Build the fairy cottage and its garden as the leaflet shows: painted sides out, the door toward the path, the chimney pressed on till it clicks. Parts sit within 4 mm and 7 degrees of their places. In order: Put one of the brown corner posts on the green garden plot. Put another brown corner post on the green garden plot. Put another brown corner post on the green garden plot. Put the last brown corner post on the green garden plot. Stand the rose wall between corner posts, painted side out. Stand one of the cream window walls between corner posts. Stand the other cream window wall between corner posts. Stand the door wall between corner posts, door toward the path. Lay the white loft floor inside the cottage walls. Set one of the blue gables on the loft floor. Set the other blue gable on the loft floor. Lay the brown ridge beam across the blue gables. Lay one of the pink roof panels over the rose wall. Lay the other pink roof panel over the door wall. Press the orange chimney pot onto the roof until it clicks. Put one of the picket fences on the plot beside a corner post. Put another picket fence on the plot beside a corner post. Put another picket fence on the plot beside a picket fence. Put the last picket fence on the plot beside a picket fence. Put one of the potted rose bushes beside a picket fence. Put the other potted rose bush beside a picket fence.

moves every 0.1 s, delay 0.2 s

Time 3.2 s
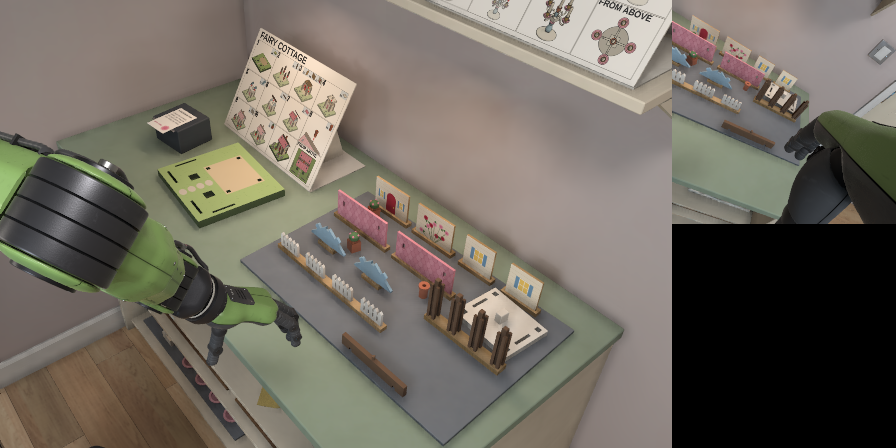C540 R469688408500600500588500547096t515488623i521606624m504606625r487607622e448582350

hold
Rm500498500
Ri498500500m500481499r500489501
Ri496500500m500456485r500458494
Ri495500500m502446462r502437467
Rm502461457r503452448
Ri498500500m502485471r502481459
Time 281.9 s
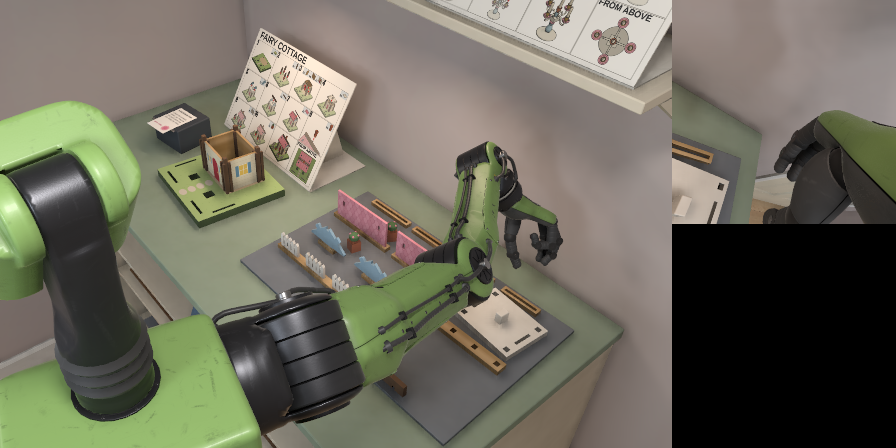C540 R591707476509592462596502528037t515521624i524573625m506573625r490541566e541660415

Rt500498501i499503501m500497499
Rt500489502i498513502m499485490
Rt500478501i496524501m499476474
Rt500473498i495527497m500476460
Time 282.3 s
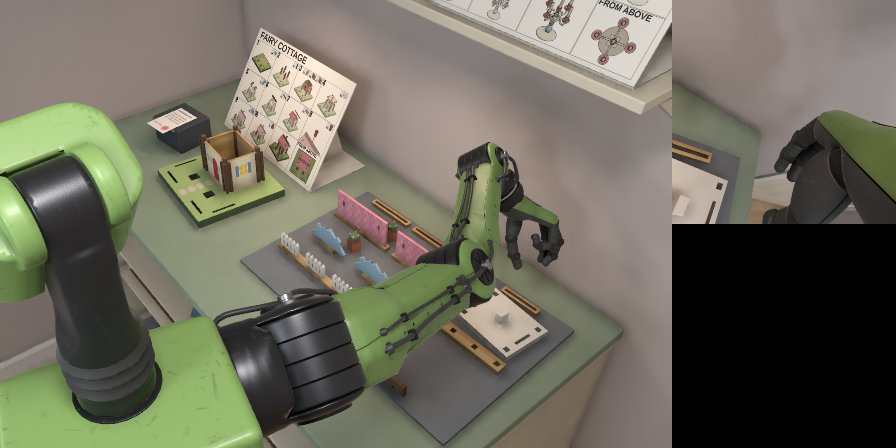C540 R591707475509592462596502527039t515519625i523575626m506571624r490541566e541660415

Rt501479497i494518496m500488464
Ri498508497m500496480
Ri497502499m501499492
Rm501500497
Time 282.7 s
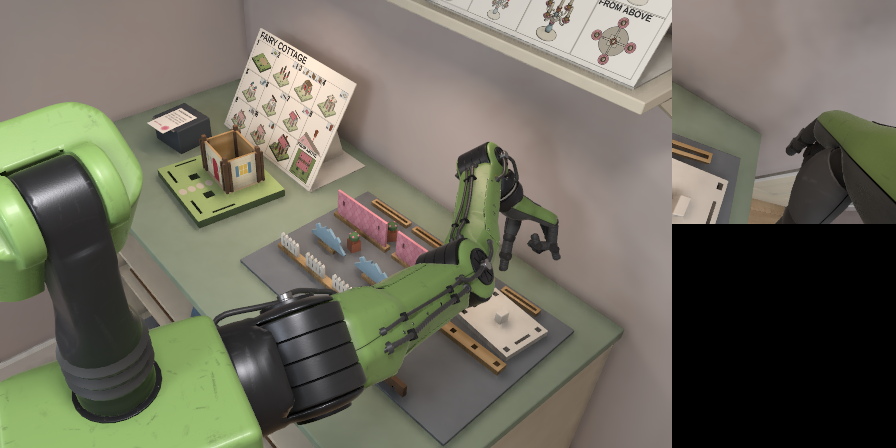C540 R591707475509592462596502527069t515490624i517605624m505544579r490541566e541660415

hold
R499503501500499500500t500507501i500486502
R498509502500497499500t500511501i500482502
R496516503500494498500t499514501i500486501
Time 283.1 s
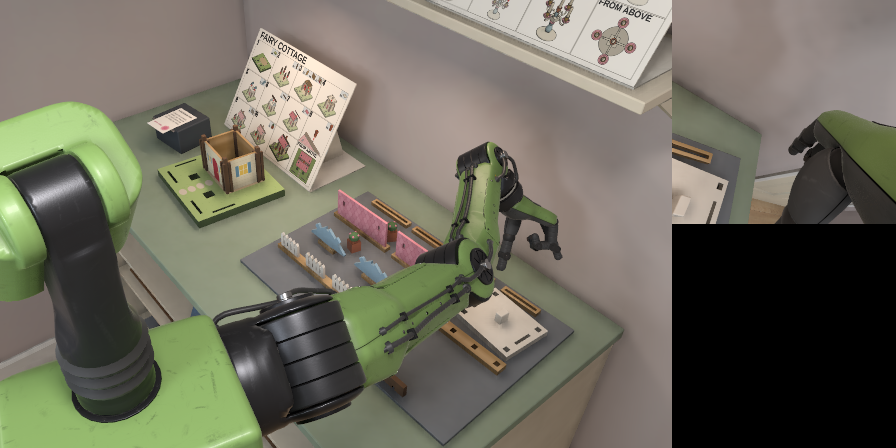C540 R591707475509592462596502528071t516489623i515605624m506544575r490541566e541660415

R494523505500492498500t500512500i500489500
R492527505500490498500t500511500i500489500
R492529504500490498500t500512500i500489500
R491529503501490498500t500512500i500494500
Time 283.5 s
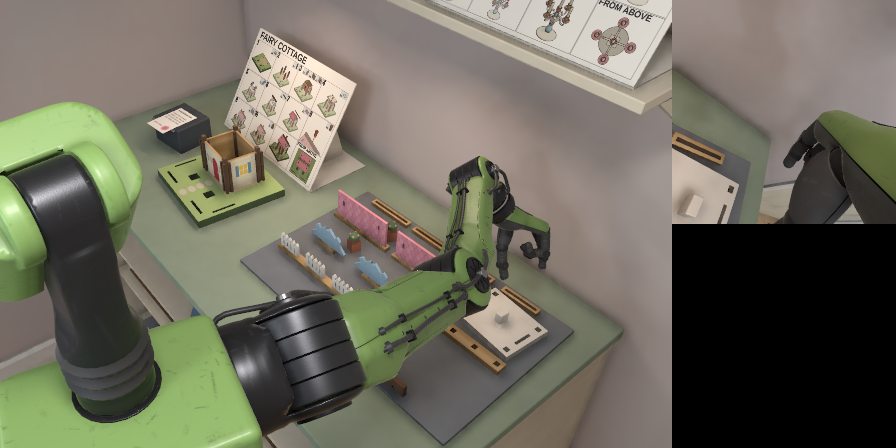C540 R589715477514592463593500537044t515505625i515584626m506544575r490541566e540663414

R491530502501490498500t500510500i500495500
R492529501501491499500t500501500i500494499m500500499
R494528500501493501500t500499500i500497500
R497525500501495501500t500501500i500497500
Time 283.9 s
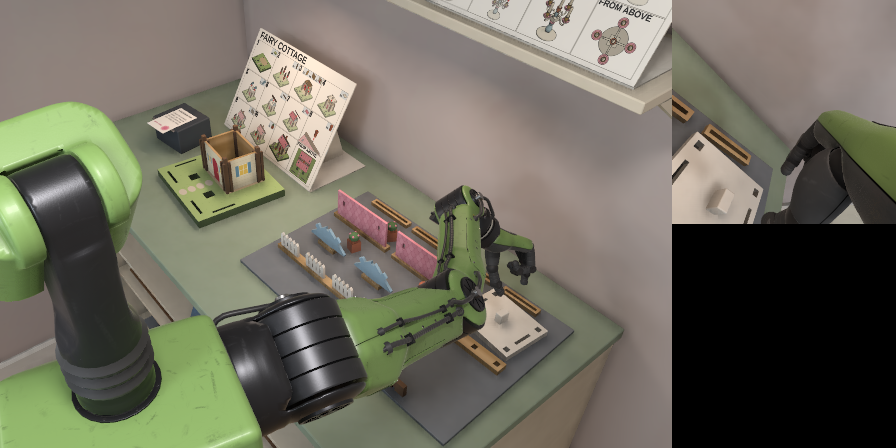C540 R586728478522592467587497550026t515518625i515574626m506544575r490541566e539670410

R498520500501497501500t501509499i501492499m500500499r500500499
R499512500501499501500t500502500i500499500m500500501r500500501
Rt499501500i499503500
hold
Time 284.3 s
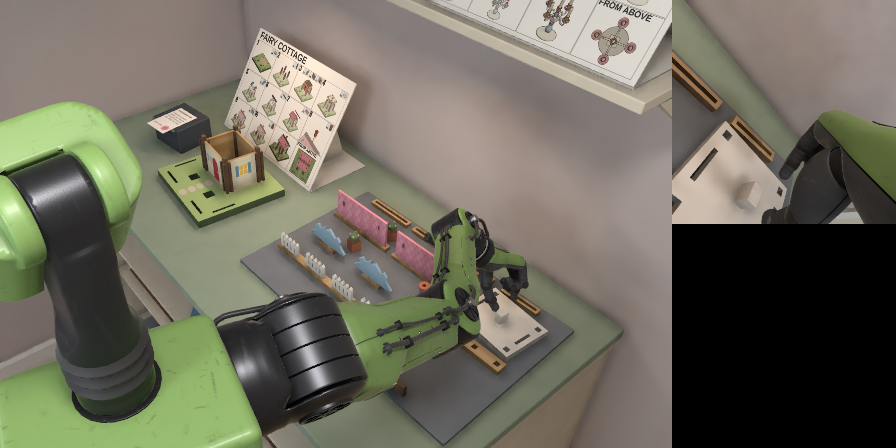C540 R585737478523592469583498555019t516522624i516568625m506544573r490541565e537674408

R500500500
Ri500501500
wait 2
R500504501500500501500
R500508501501500502500
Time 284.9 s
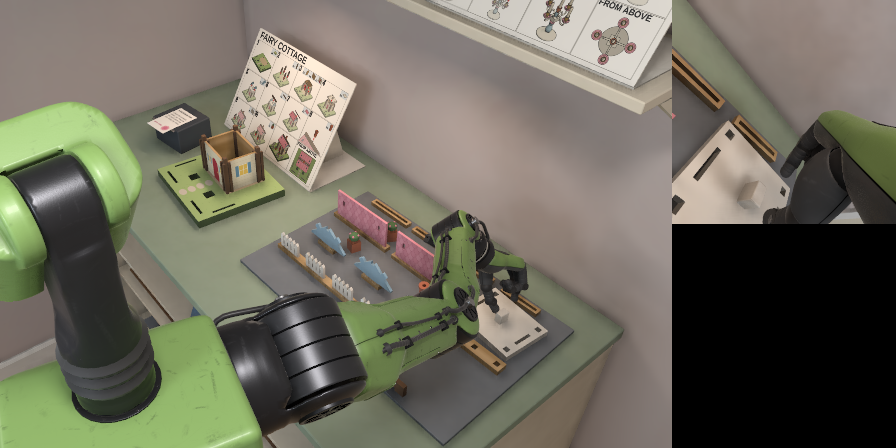C540 R585738478522593470583498555022t515521624i515572625m506544574r490541566e537674409

R500511501501499502500
R500512501501499502500
R500512500501499502500
R500511499502499501500
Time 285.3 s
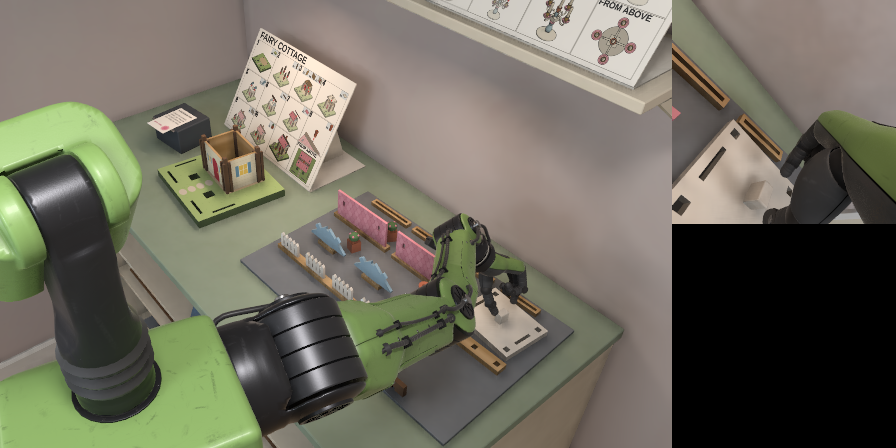C540 R585741478521593470583499556022t515521624i515573625m506544574r490541566e536674410

R500510500502499501500
R501508500
R500505500
hold
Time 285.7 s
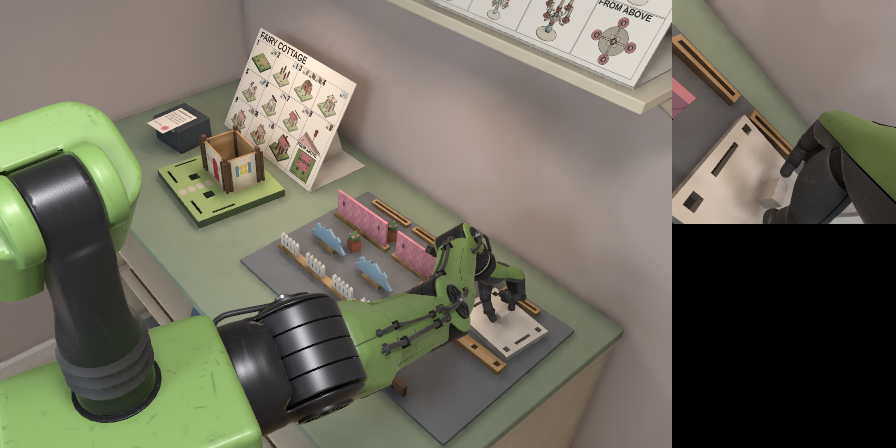C540 R585746478519594473582500557022t515521624i515573625m506544574r490541566e534674411

R500500500500500500500
hold
Rt500505500i500495500
hold
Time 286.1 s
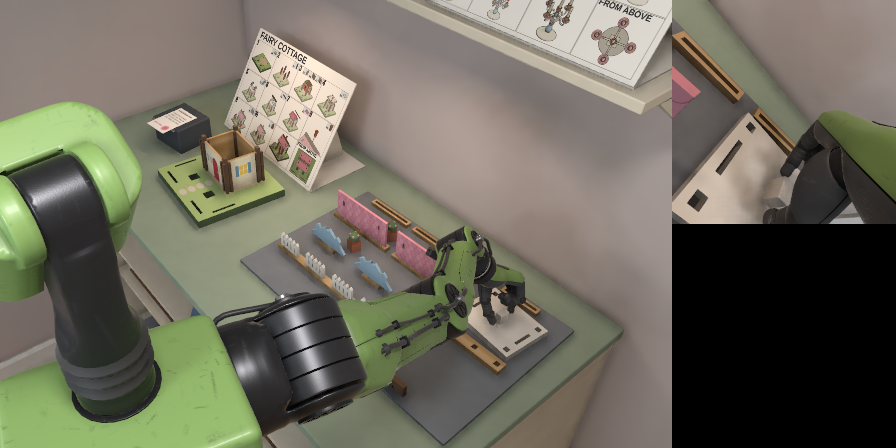C540 R585747478518595473582501557022t515521624i515573625m506544574r490541566e534674411

Rt500505500i500495500
Rt500505500i500495500
Rt500504500i500495500
Rt500505500i500495500
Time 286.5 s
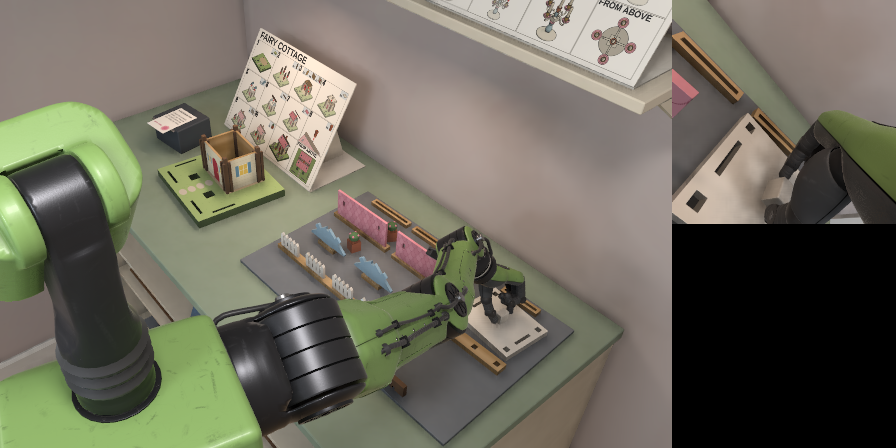C540 R585747478518595473582501557015t515526624i515568625m506544574r490541566e534674411

Rt500501500i500499500
Rt501507498i501493498m500500499r500500499
Rt501513496i502487496m500500497r500500497
Rt502517494i503483494
Rm500500497r500500497
Rt501517495i502483494m500500497r500500497
Rm500500497
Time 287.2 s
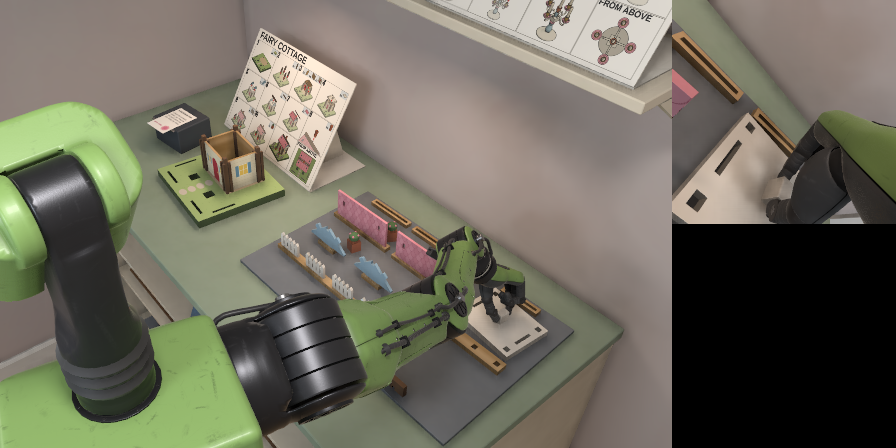C540 R585747478518595473582501557009t515530624i516563625m506544572r490541564e534674411

Rm500500497r500500497
hold
R499498500m500500497r500501497
R499496500
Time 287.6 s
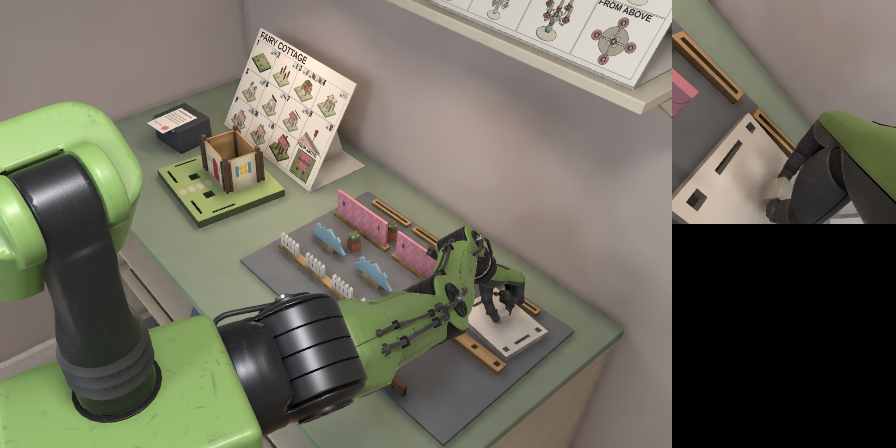C540 R585747478518595473582500557009t515530624i515563625m507544568r490541560e534674411

R500494500499500499500m500500497r500501498
R500492500
R499489501499501499500m500501498r500501498
R499485501499501498500
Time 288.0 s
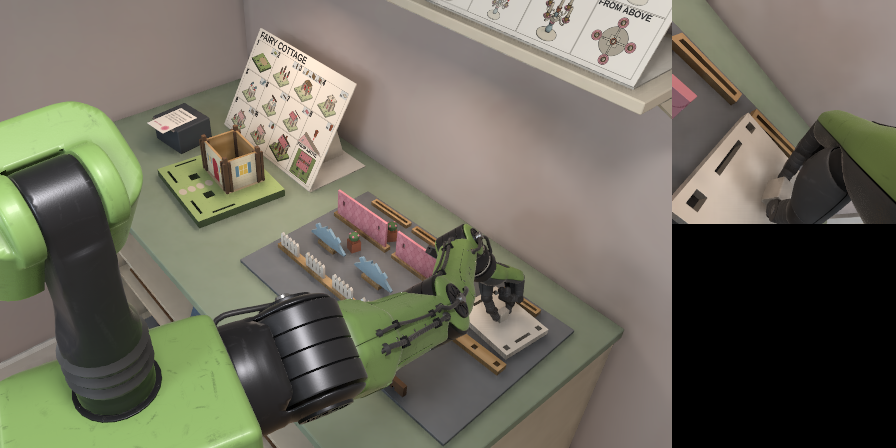C540 R585745478519594472582500557009t515530624i515563625m507544565r490542557e534674411

R499484500498501498500
R499486500
R499491500499501499500
hold
